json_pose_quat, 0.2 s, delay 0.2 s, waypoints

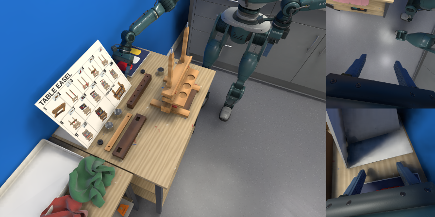R 656 -476 26, 64 5 -76, 8 -100 0, 77. L 339 191 265, 1 0 -100, -100 -1 -1, 70. Base. Camera 1285 167 921, -50 -28 -82, -50 86 1
{"right": {"position": [0.656, -0.476, 0.026], "rotation": [0.013, -0.939, -0.038, -0.343], "gripper": 0.077}, "left": {"position": [0.339, 0.191, 0.265], "rotation": [0.002, -0.711, 0.703, -0.002], "gripper": 0.070}, "base": [0.000, 0.000, 0.000]}

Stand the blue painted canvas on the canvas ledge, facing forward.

{"right": {"position": [0.655, -0.476, 0.019], "rotation": [0.014, -0.939, -0.039, -0.340]}, "left": {"rotation": [0.000, -0.711, 0.703, 0.000]}, "base": [0.000, 0.000, 0.001]}
